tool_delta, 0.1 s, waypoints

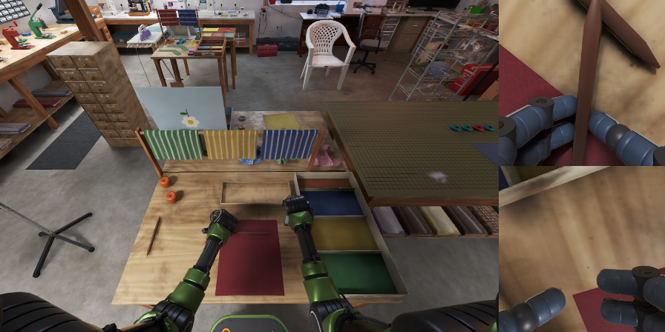R 188 865 444, -1 100 0, -23 0 -97, 22, tips 0 -20 130, 12 19 131, -12 19 131. L -133 923 401, 0 100 0, -57 0 82, 7, tips 0 13 145, 12 -11 147, -12 -12 146. Base. Head 0 48. Camera 941, 0 74 67, 100 0 0

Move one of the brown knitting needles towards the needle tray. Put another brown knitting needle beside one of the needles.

R500500500500500500501t500500500i500499500m500500500 L500500484500500499493t500493497i500506498m500504498 B500500500 E499500
